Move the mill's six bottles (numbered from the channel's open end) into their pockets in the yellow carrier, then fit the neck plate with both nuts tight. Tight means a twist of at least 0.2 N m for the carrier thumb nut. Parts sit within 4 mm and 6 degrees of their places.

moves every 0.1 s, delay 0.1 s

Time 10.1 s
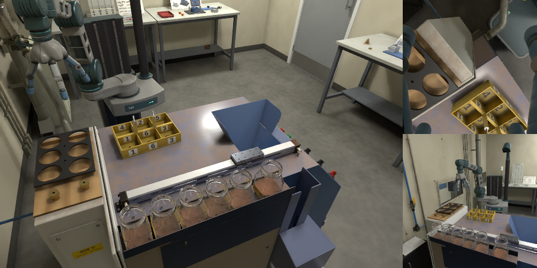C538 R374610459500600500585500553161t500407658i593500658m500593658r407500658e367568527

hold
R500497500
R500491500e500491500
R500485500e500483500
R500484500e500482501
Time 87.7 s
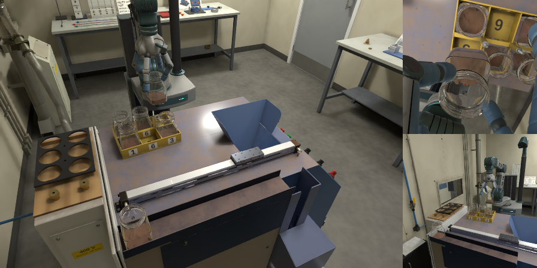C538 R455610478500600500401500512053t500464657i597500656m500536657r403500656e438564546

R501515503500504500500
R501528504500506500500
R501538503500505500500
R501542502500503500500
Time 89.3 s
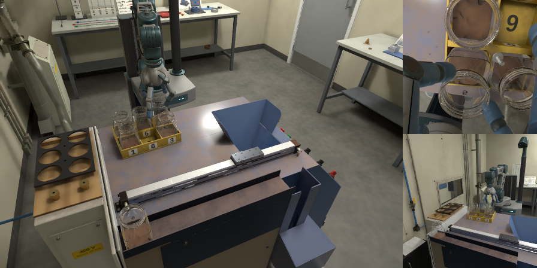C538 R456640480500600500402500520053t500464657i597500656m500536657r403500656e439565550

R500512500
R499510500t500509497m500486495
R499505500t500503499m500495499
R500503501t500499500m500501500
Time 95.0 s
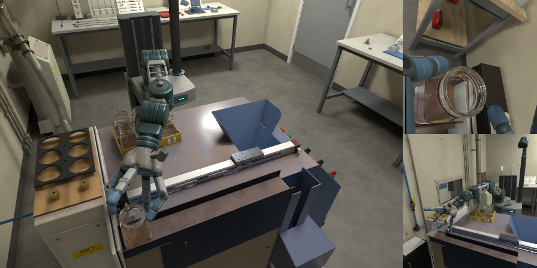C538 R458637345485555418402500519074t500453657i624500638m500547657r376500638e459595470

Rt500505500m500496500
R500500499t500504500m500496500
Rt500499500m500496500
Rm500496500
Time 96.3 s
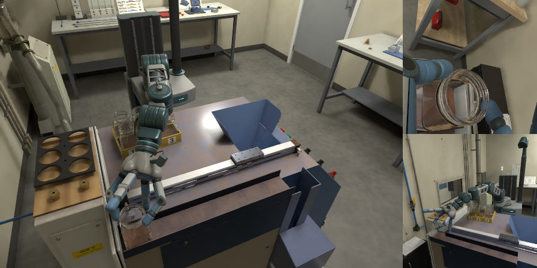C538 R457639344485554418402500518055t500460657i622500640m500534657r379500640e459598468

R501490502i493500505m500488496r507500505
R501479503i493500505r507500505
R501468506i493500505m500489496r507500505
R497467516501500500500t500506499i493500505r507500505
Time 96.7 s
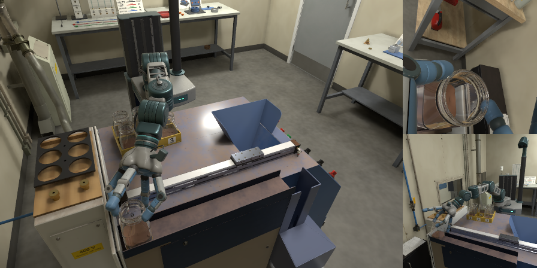C538 R458633345485554418402500518054t500461657i613500647m500534657r387500647e460596469

R489471532503500500500i493500505r507500505
R482477545505500499500i493500504r507500504
R480480551507499498500i496500502m500490497r504500502
R484484552510497498500e478465540
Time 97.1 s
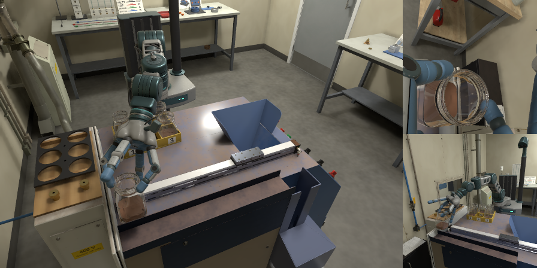C538 R453622359485558420402500518054t500460657i605500653m500534657r396500653e456581480

R489485553513495497500i497500501r503500501e478473537
R493486552516494497500i496500502r504500502e481480532
R497487551518493497500i495500502r505500502
R500489550520492497500i496500502r504500502
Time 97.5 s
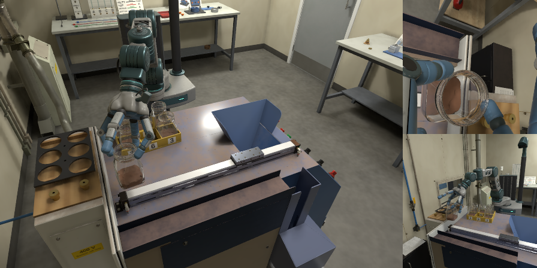C538 R449616381493572431401501511054t500461657i601500654m500534657r399500654e447568496

R498489550520492498500
R498489551520493498500
R499490553520495498500
R500492555520497499500
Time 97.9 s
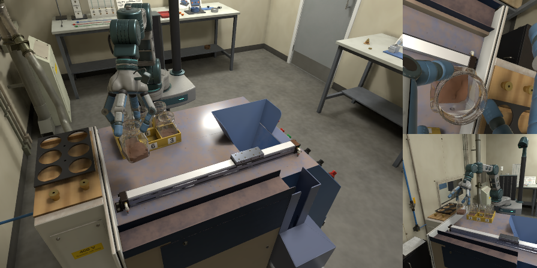C538 R448612403502588453400502501053t500461657i598500656m500533657r402500656e442564505

R499494556520500499500
R499496556519503500500t500507498m500490497
R499497555519505500500
R501498554518506500500
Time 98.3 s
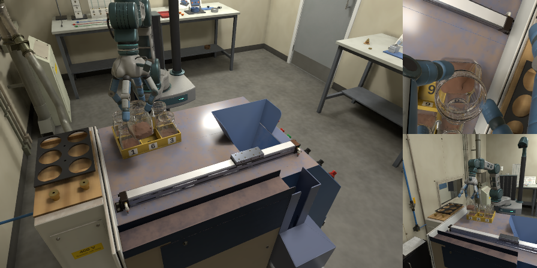C538 R448610427502597477400503503052t500462657i598500656m500533657r403500656e441562512

R500498550516507500500e508498515
R500498541513506501500
R502499528510504501500
R499499515506502501500
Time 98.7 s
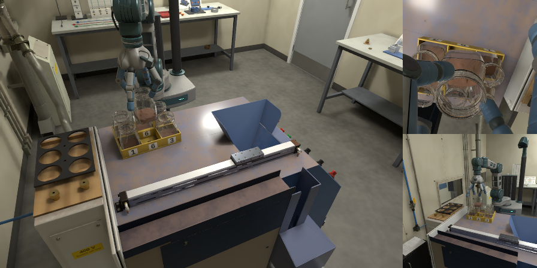C538 R448610447500600496401501512052t500462657i598500656m500533657r403500656e442561519

hold
hold
R501500500501500500500
hold
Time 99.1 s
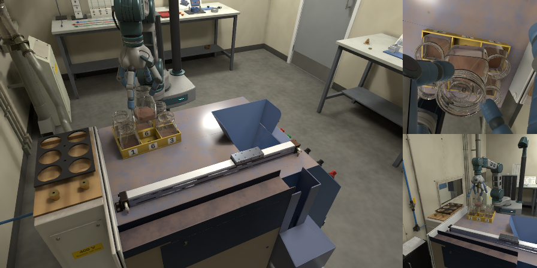C538 R448610450500600499401500513052t500462657i598500656m500533657r403500656e443561520

hold
hold
hold
Rt500510497i501500500m500484494r499500499
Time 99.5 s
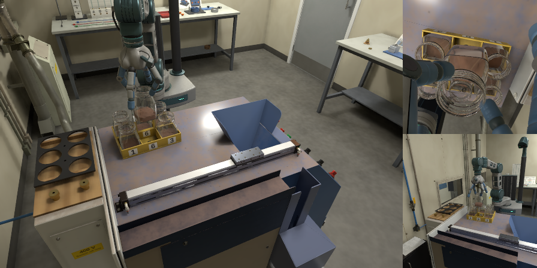C538 R448610450500600500401500513052t500462657i598500656m500533657r403500656e443561520

Rt500511497m500482493
Rt500511497i499500500m500482493
Rt500511497i500500499r501500500
Ri499500500m500482493
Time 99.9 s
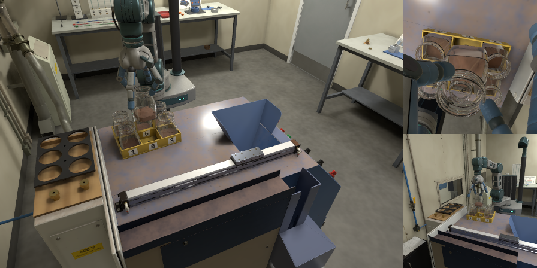C538 R448610450500600500401500513051t500463657i598500656m500532657r402500655e443561520

hold
hold
hold
hold
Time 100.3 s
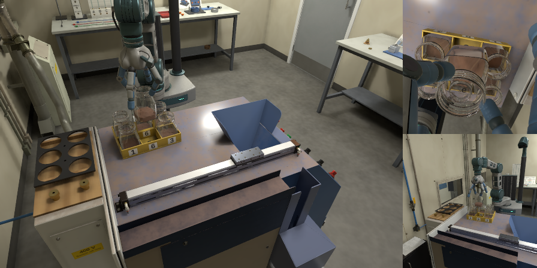C538 R448610450500600500401500513051t500463657i597500656m500532657r403500655e443561520

hold
hold
R500506503500502500500
R500515505500504500500
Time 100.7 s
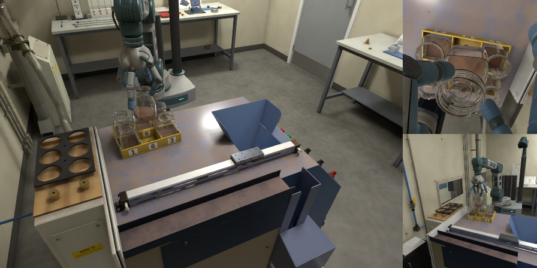C538 R448610450500600500401500513051t500463657i597500656m500532657r403500655e443561520

R500527506500505500500
R500537506500505500500
R499541504500504500500
R499539502
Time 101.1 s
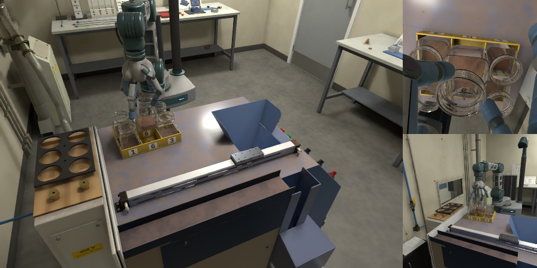C538 R448624452500600500402500520051t500463657i597500656m500532657r403500655e443561523

R500530501
R500519501
R500512500
R500509500
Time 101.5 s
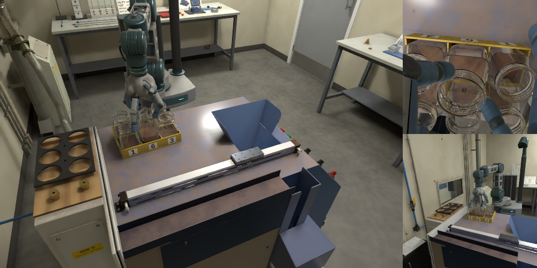C538 R448636452500600500402500521051t500463657i597500656m500532657r403500655e444561524

hold
R500500500
hold
hold
R499501500502500500500
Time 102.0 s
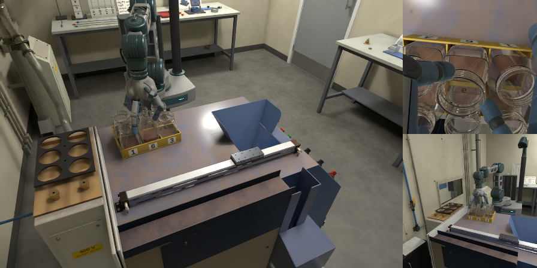C538 R448638452500600500402500521051t500463657i597500656m500532657r403500655e444561523

R499504499504500499500
R499508497508500498500
R499510495511500497500
R499512495513500497500
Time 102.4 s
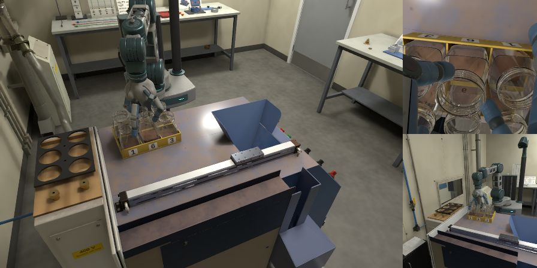C538 R447639452501600506402500521051t500463657i597500656m500532657r403500655e443561519

R499513496512500497500
R499510497509500498500
R499506499506500499500t500508497m500486495
R500503500503500499500t500503499m500495498
